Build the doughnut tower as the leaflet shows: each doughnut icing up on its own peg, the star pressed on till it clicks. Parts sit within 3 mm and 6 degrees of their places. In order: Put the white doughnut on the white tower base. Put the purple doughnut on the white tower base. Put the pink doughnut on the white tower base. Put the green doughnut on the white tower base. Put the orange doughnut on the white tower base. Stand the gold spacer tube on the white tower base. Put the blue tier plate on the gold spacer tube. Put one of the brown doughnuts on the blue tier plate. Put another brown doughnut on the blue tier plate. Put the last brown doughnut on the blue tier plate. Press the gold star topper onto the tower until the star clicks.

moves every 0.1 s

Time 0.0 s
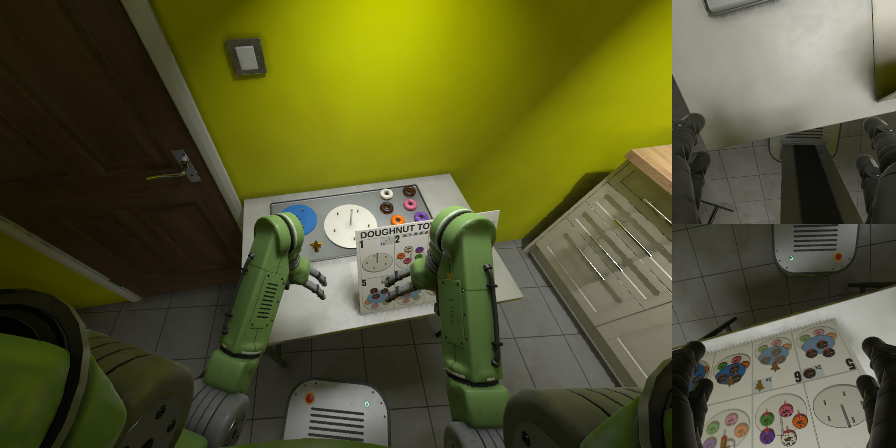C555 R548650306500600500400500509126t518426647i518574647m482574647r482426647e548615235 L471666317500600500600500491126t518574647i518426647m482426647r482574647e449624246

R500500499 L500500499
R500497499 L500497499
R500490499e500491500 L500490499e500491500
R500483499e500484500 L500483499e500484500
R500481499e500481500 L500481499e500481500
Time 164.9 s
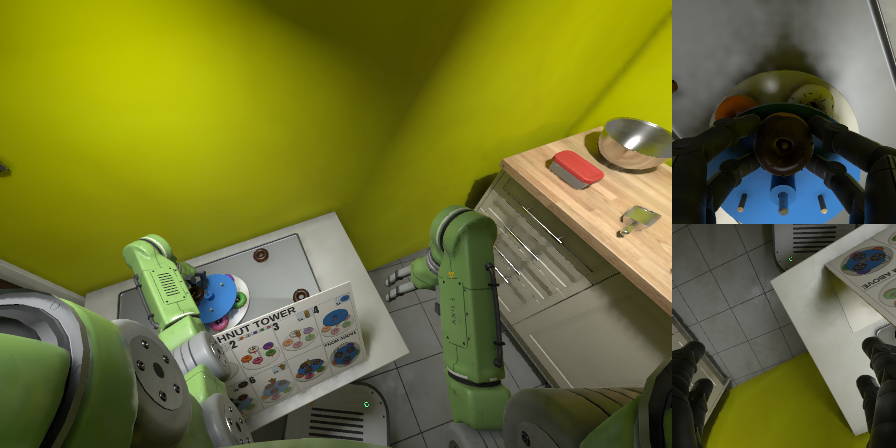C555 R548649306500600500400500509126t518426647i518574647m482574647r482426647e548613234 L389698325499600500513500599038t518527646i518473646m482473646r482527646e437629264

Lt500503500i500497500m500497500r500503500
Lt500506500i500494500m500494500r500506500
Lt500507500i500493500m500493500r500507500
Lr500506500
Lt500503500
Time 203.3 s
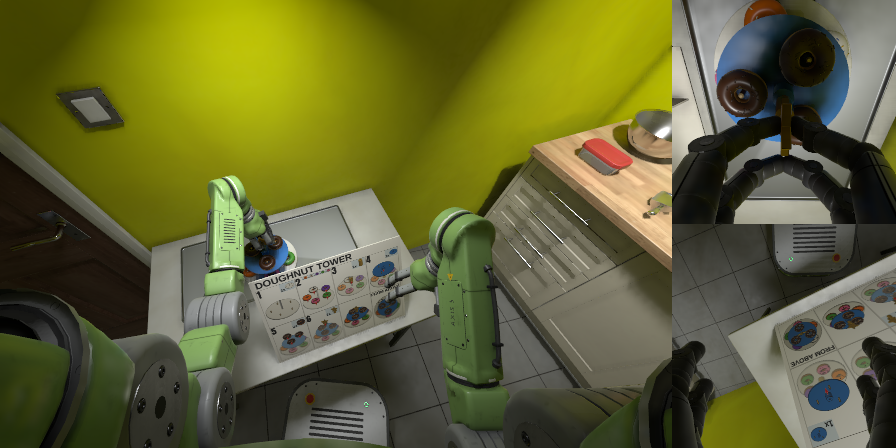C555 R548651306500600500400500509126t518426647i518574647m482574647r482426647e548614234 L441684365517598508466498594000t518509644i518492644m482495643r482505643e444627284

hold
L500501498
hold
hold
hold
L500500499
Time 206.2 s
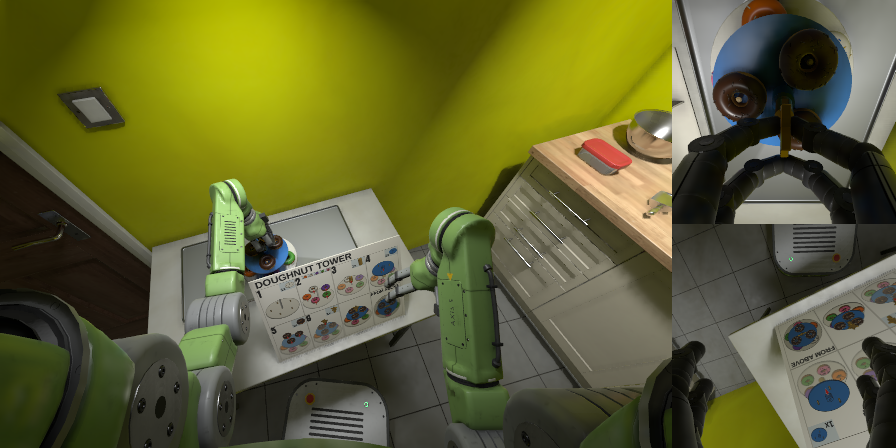C555 R548651306500600500400500509126t518426647i518574647m482574647r482426647e548614235 L441686366516598509466498594000t518508644i518492643m482495642r482505643e443627285

hold
L501507499
L501505499
L501504499
L501502499
L501501499
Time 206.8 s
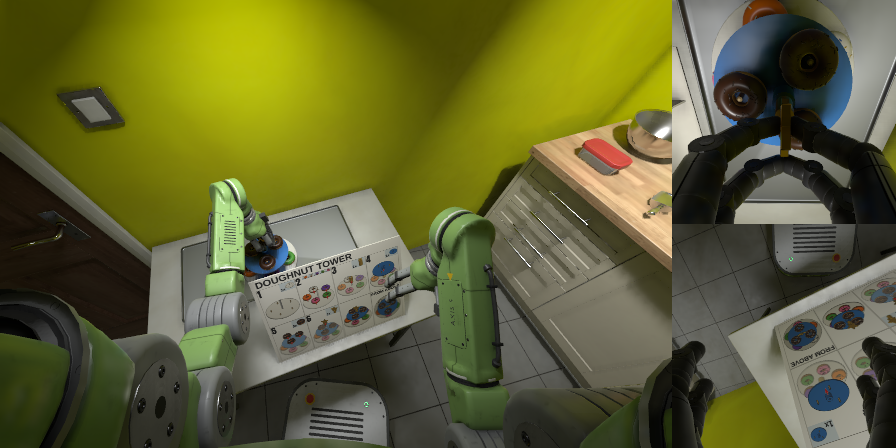C555 R548651306500600500400500509126t518426647i518574647m482574647r482426647e548614234 L441686366517598508466498594000t519508644i518492643m482495642r482505643e444627285

L501500499
L500499499
hold
hold
L501498499
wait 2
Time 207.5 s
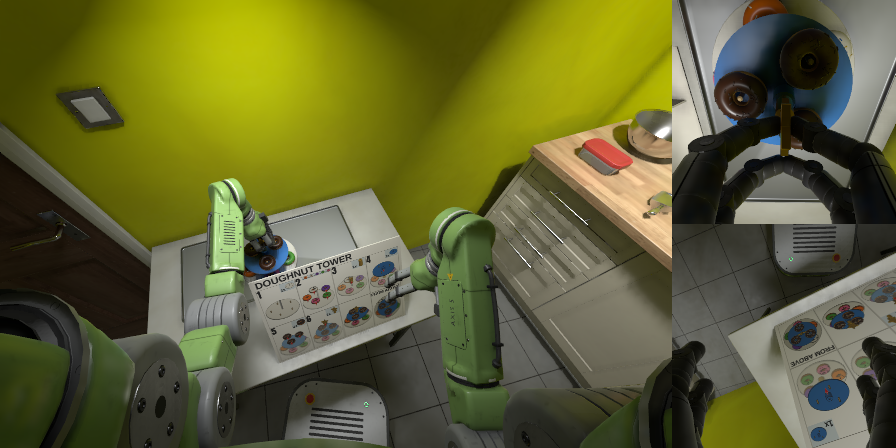C555 R548650306500600500400500509126t518426647i518574647m482574647r482426647e549614234 L441686365517598508466498594000t519508644i518492644m482495642r482505643e444627284

L501497499
hold
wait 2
L501496499
hold
hold
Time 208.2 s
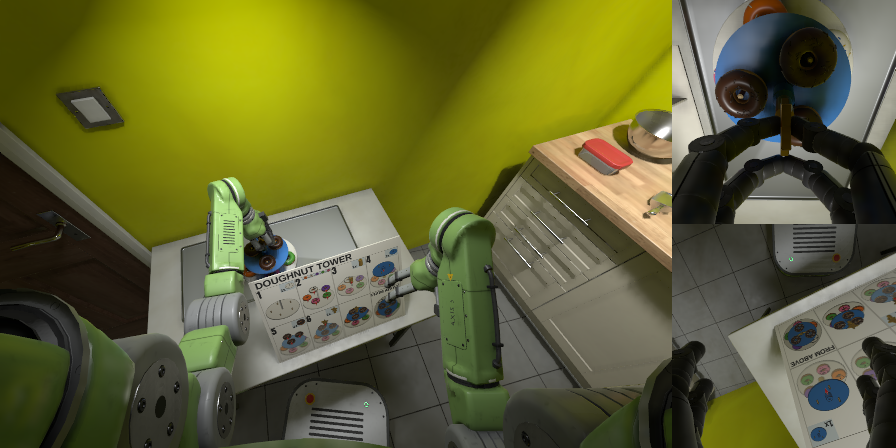C555 R548651306500600500400500509126t518426647i518574647m482574647r482426647e548614234 L442685365517598508466498594000t519508644i518492644m482495642r482505643e444627284

L500499499
hold
hold
hold
L500498499
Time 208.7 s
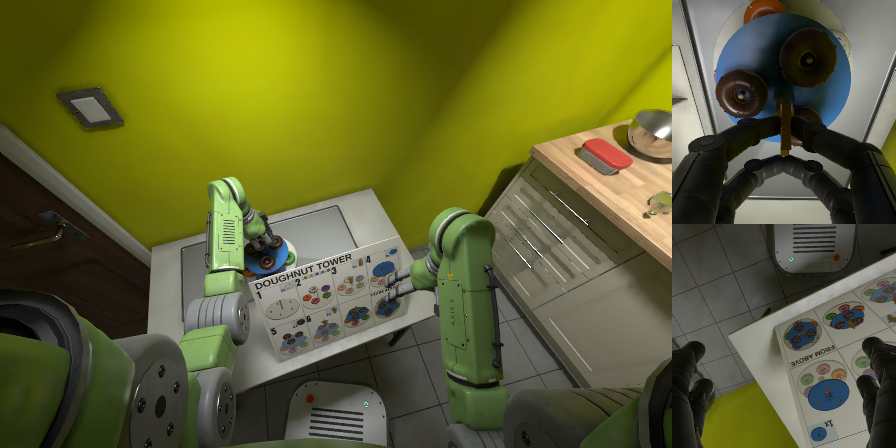C555 R548651306500600500400500509126t518426647i518574647m482574647r482426647e548614234 L441685365517598508466498594000t519508644i518492644m482495642r482505643e444627284

L500497499
L500495499
L501495499
L501495499
hold
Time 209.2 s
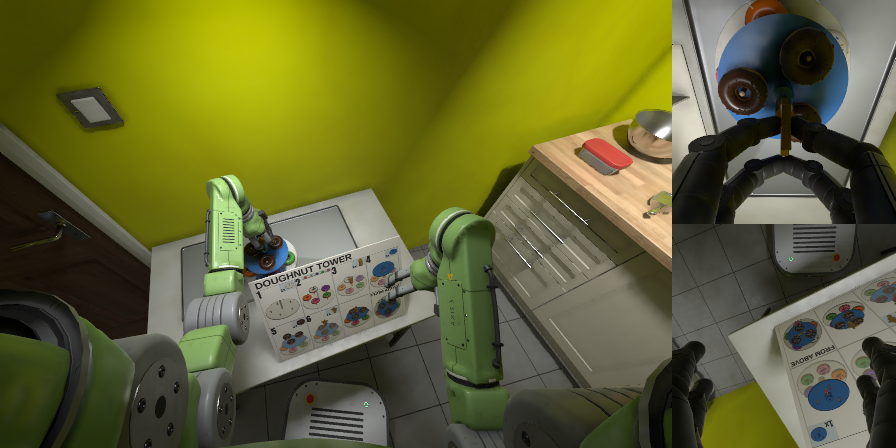C555 R548651306500600500400500509126t518426647i518574647m482574647r482426647e548614234 L442683365517598508466498594000t519508644i518492644m482495642r482505643e444626284

L500498499
hold
hold
hold
L500501499
L500502499
